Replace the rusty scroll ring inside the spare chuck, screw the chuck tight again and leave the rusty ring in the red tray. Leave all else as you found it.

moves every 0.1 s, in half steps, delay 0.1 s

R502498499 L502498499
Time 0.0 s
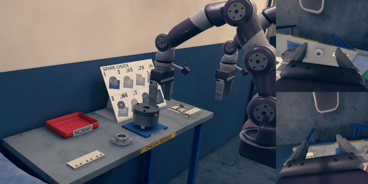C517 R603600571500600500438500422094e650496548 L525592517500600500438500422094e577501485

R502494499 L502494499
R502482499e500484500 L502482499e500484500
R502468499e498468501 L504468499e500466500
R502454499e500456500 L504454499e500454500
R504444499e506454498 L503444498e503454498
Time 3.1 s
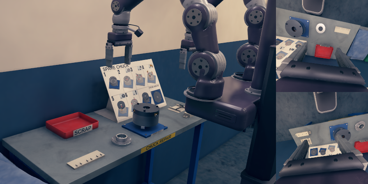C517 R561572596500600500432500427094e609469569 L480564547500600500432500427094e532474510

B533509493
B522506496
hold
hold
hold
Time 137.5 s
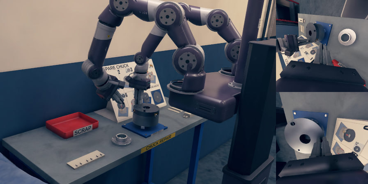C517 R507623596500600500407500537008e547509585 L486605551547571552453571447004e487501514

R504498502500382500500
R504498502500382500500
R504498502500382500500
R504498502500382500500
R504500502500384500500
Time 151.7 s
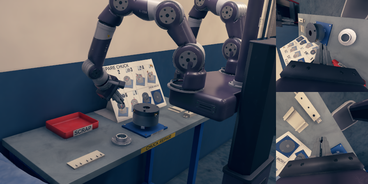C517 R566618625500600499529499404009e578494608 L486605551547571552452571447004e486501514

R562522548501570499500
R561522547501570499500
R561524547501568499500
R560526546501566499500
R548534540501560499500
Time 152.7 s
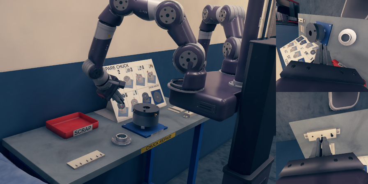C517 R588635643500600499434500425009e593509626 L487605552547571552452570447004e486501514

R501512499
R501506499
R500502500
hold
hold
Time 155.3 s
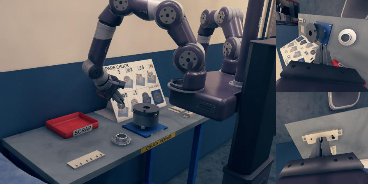C517 R588640643500600500433500426009e592515629 L487605552547571552452571447004e486501514

R500508497501500501500
R501508499
R501508499
R500506500
hold
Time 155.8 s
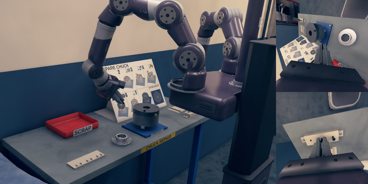C517 R588643643500600500433500426009e592517629 L487605552547571552452571447004e486501514

hold
hold
R501498499500500500514
R501498499500500500511
hold
hold
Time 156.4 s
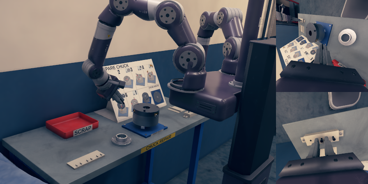C517 R588643644500600500433500426020e592517630 L487605552547571552452571447004e486501514

hold
hold
R500492497
R500484497
R497472497500502500500
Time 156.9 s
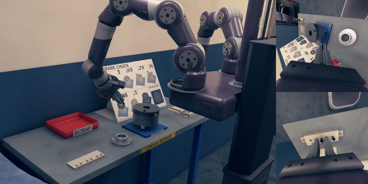C517 R588642643500600500433500426020e592517629 L487605552547571552452571447004e486501514

R493462493500506500500
R479456481500514500500
R465454472500522500500
R452452463500530500500
R443452455500534500500
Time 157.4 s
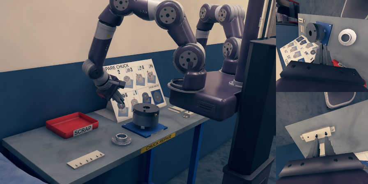C517 R582632639500600501424501435020e589508624 L487605552547571552452570447004e486501514

R438454449499538501500
R435456446499540501500
R434456447499540501500
R434458447499540501500
R432462443499542501500
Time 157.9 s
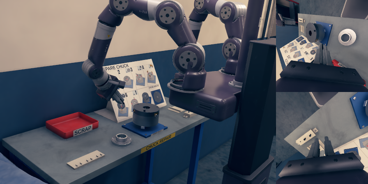C517 R565620627501600501407501464020e579497611 L487605551547571552452571447004e486501514

R432470437499546501500
R433482432499552501500
R435492429499556501500
R437496428497558503500
R437500428497558503500
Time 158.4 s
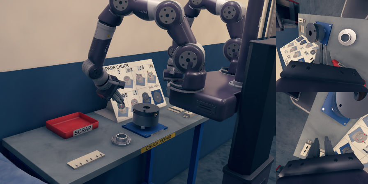C517 R548615610501600501400501509020e569493597 L486605551547571552452571447004e486501514

R437500428499558501500
R438502426499560501500
R440502428499560501500
R438502429498558504500
R438502429498558504500
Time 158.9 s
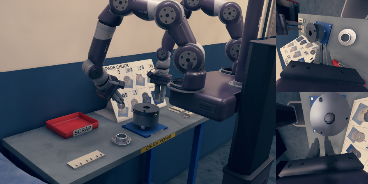C517 R531616592501600501419500558020e560495584 L486605551547571552452571447004e486501514

R440504430499558501500
R447506435499556501500
R453508442499550501500
R467512457499544501500
R480516473499536501500
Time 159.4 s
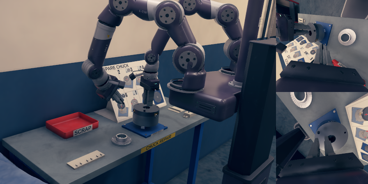C517 R517617575501600501455500589020e552499573 L486605551547571552452571447004e486501514

R488516484500530503500
R496516490500526503500
R497512494499520501500
R500508497499512501500
R501502499
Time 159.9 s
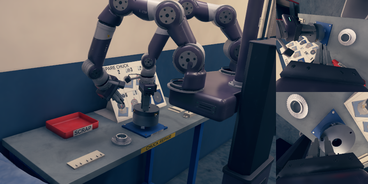C517 R514621572501600500477500597020e549503570 L486605551547571552452571447004e486501514

hold
R503498500500500500500
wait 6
R504498502
hold
hold
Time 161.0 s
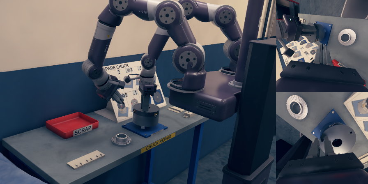C517 R514622572500600500478500598020e549504570 L486605551547571552452571447004e486501514

hold
R504502499500500500503
R504506499
R504506499500500500495
R503506500500500500494
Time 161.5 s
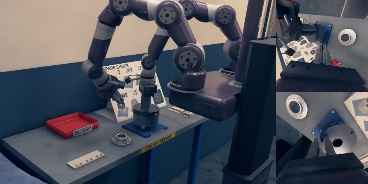C517 R515623572500600500478500598023e549504570 L486605551547571552452571447004e486501514

R503504500
R503504503
hold
R503502500501500501484
hold
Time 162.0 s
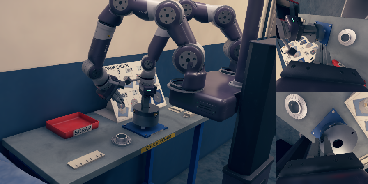C517 R515623572500600500478500598009e548505571 L486605551547571552452571447004e486501514

R503502500
hold
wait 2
R503500500500484500500
R503500500500464500500
R504500499500432500500
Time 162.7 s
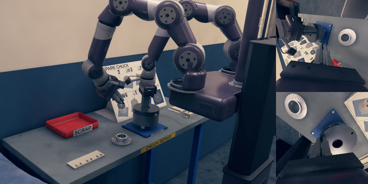C517 R515624572500600501475499597008e548505570 L486605551547571552452571447004e486501514

R504500499499402499500
R504500499499386499500
R503500497500384500500
R504500499500384500500
R506500497499384499500
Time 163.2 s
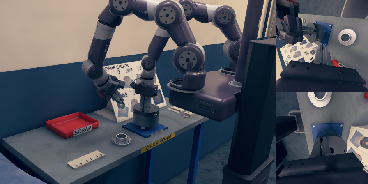C517 R514623572500600501411500546008e548505570 L486605551547571552452571447004e486501514

R506500497499384499500
R506500497499384499500
R506500497499384499500
R506500497499384499500
R506500497499384499500
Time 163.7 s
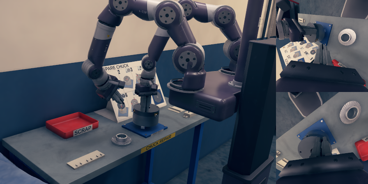C517 R514623572500600500416500446008e548505570 L486605551547571552452571447004e486501514

R506500497500384500500
R506500497501384499500
R506500497501384499500
R506500497500384497500
R506500497499384499500
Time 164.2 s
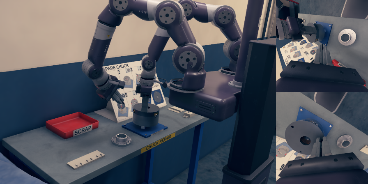C517 R514623572500600501504501400008e548505570 L486605551547571552452571447004e486501514

R507500499499384499500
R507500499500384500500
R506500500500384500500
R506500500501384499500
R506500500501384499500
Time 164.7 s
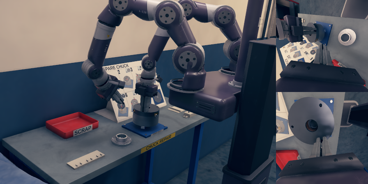C517 R514623572500600500589500454008e548505570 L486605551547571552453571447004e486501514

R506500500500384500500
R506500500499384499500
R504500499500384500500
R504500499500384500500
R504500499500390500500
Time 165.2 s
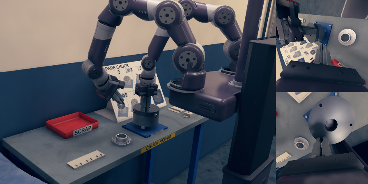C517 R514623572500600500584500554008e548505570 L486605551547571552453571447004e486501514

R504500499500416500500
R504500499500446500500
R504500499500474500500
hold
hold
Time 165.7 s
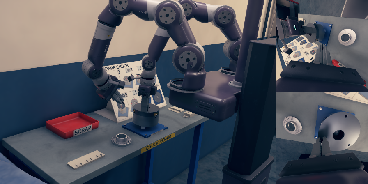C517 R515623572500600500534500594008e548505570 L486605551547571552452571447004e486501514

R504500499500500500514
R504500499500500500509
hold
hold
hold
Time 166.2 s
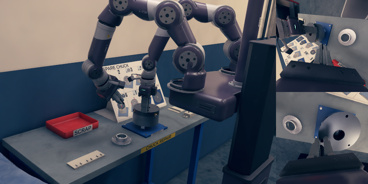C517 R515624572500600500534500594017e548505570 L486605551547571552453571447004e486501514

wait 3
R503498500500516500500
R503498500500536500500
R503498500500570500500
R503500500500598500500
R503500500500612500500
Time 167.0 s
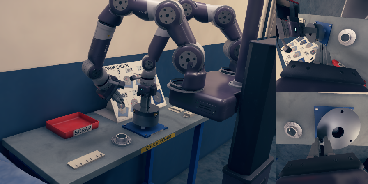C517 R515623572500600500557500582017e548505570 L486605551547571552452571447004e486501514

R503498500500616500500
R504498499500616500500
R503500500500616500500
R503500500500616500500
R503500500500616500500
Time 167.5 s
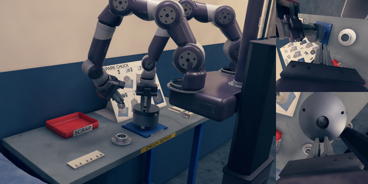C517 R515624572500600500600500493017e548505570 L486605551547571552453571447004e486501514

R503500500500616500500
R504500502500616500500
R503498500500616500500
R503498500500616500500
R503498500500616500500
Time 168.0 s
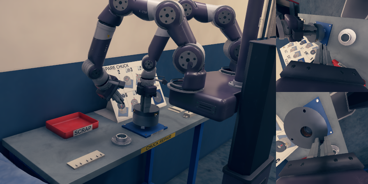C517 R515624572500600500544500410017e548505570 L486605551547571552452571447004e486501514

R503498500500616500500
R503498500500616500500
R503498500500616500500
R503500500500616500500
R503500500501616501500
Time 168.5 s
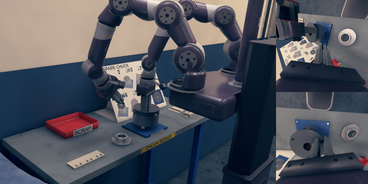C517 R515623572501600500444500417017e548505570 L486605551547571552452571447004e486501514

R503500500501616501500
R500500500499614501500
R503498500499614501500
R503498500500616500500
R503498500500616500500
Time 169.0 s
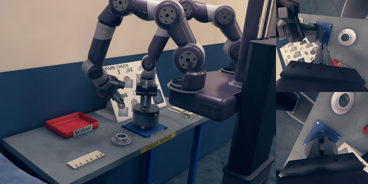C517 R515624572500600500400500507017e548505570 L486605551547571552453571447004e486501514

R503498500500616500500
R503498500501616501500
R503498500501612501500
R503500500500586500500
R503500500500554500500
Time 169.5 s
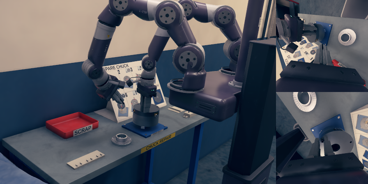C517 R515623572500600500455500589017e548505570 L486605551547571552452571447004e486501514

R503498500500526500500
R503498500500508500483
hold
hold
hold
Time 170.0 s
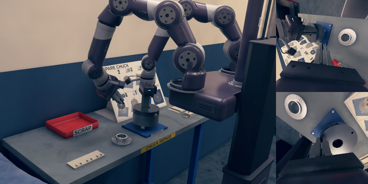C517 R515624572500600500479500598009e548505570 L486605552547571552452571447004e486501514

R503498497500496500500
R503498497500484500500
R503498497500464500500
R503498497500430500500
R503498497500400500500
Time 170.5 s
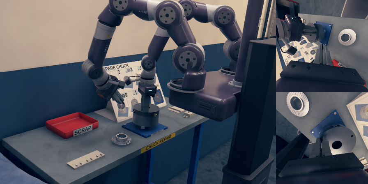C517 R515624572500600500462500593009e548505570 L486605551547571552452571447004e486501514

R503498497499386501500
R504498496499384501500
R504498496499382499500
R504498496499382499500
R506498495499382499500
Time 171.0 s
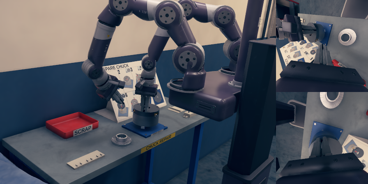C517 R514623573500600500402500517009e548505570 L486605552547571552453571447004e486501514

R506498495500382500500
R506500495500382500500
R507500496499382499500
R507500496499382499500
R507500496500382497500
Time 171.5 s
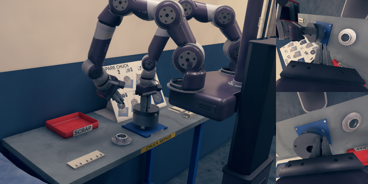C517 R514623572499600500436500423009e548505570 L486605551547571552452571447004e486501514

R507500496500382497500
R507500496500382497500
R507500499499382499500
R507500499499382499500
R507500499500382500500
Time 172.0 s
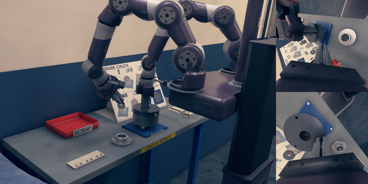C517 R514623572500600500534500406009e548505570 L486605551547571552453571447004e486501514

R507500499501382499500
R507500499501382499500
R506500500500382500500
R506500500499382499500
R506500500500382500500
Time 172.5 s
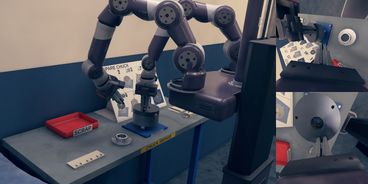C517 R514623572500600500599500483009e548505570 L486605551547571552452571447004e486501514

R506500500500382500500
R506500500500382500500
R504500499501384499500
R506500497501390499500
R506500497500414500500
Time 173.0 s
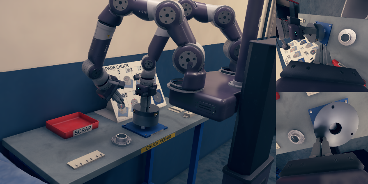C517 R515623572500600501564499577009e548505570 L486605551547571552452571447004e486501514

R504500499499444501514
R504500499500472500508
hold
hold
R503498500
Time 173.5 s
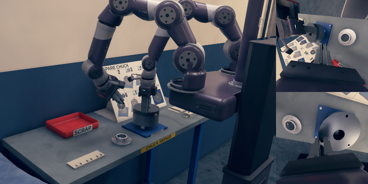C517 R515624572500600501533499594017e548505570 L486605551547571552452571447004e486501514

hold
hold
hold
R503498500500516500500
R503498500500536500500
R501498501499570501500
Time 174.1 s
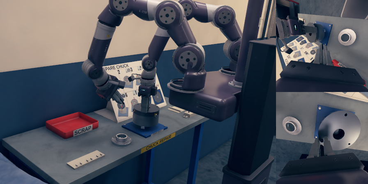C517 R515623572500600501541499591017e548505570 L486605551547571552452571447004e486501514

R500498500499598501500
R503498500500612500500
R503498500500616500500
R503498500500616500500
R503498500500616500500
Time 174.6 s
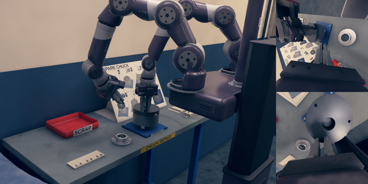C517 R515623572500600500597500524017e548505570 L486605551547571552452571447004e486501514

R504498499500616500500
R504498499500616500500
R503498500500616500500
R503500500500616500500
R503500500500616500500
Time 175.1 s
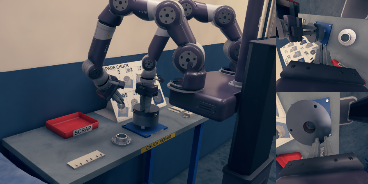C517 R515623572500600500569500428017e548504570 L486605551547571552452571447004e486501514

R503498500500616500500
R501498501500616500500
R501498501500616500500
R503498500500616500500
R504498499500614500500
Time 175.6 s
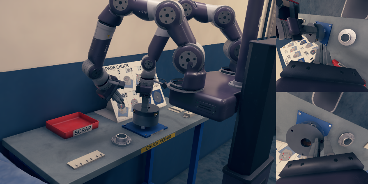C517 R515623572500600500472500404017e548505570 L486605551547571552452571447004e486501514

R504498499500614500500
R503498500501616501500
R503498500501616501500
R503500500499616501500
R503498500499616501500
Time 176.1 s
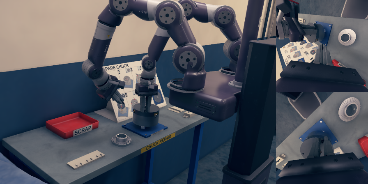C517 R515623572500600500403501476017e548505570 L486605551547571552452571447004e486501514

R503498500500616500500
R503498500500616500500
R501498499501616501500
R501498499501616501500
R503498500500610500500
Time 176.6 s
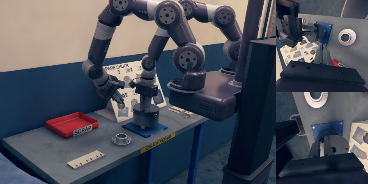C517 R515623572500600500431500572017e548505570 L486605551547571552452571447004e486501514

R501498501500584500500
R501498501500554500500
R503498500500526500500
hold
hold
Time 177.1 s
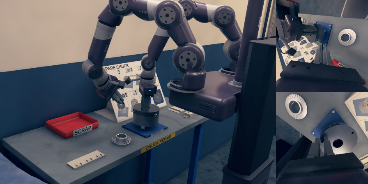C517 R515623572501600500479500598017e548505570 L486605551547571552452571447004e486501514

R503498500501500501483
hold
hold
hold
R504500499500496500500
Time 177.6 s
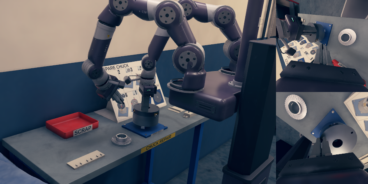C517 R515623572500600500479500598008e548504570 L486605551547571552452571447004e486501514

R504498499500484500500
R504498499500464500500
R504498499499432499500
R504498499499402499500
R504498499500386500500
